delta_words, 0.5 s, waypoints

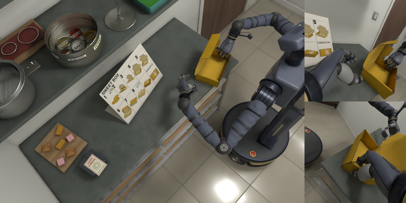R 365 1531 1103, -14 99 7, -45 0 -89, 3, tips 14 36 124, 20 54 125, 4 54 125, -13 55 121, -29 54 110. L 117 1424 856, 57 57 59, 60 20 -77, 57, tips 14 -11 124, 21 -83 125, 4 -83 125, -12 -84 122, -27 -85 109. Base. Camera 2392, -8 89 45, 100 9 0

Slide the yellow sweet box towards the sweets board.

R down 13 away 1 tipnear 1 cw 1 tipright 1 close 3t506540479i499481491m501489495r501495498l501497499 L left 33 down 2 away 38 tipaway 4 ccw 13 tipright 13 open 1t500500500i500499500m500501500r500501500 B500500500
